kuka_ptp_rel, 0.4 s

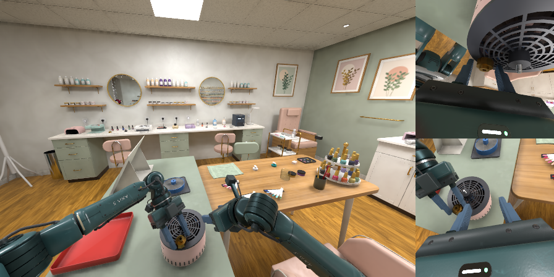R joints 44 27 -46 120 -145 78 27, 499 -27 181, 62 46 -64, 59 -81 0, 60. L joints 67 29 -67 73 -74 93 92, 473 86 105, -39 -48 -79, 77 -64 1, 48. Torso joints 380. Base. Head -1 16. Camera 123 -1 555, 96 -1 -28, -2 -100 0

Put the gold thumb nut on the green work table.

L: PTP_REL {A1 -0.03, A2 -0.04, A3 -0.01, A4 -0.11, A5 0.00, A6 0.01, A7 -0.08}
L: GRIP(7.9)
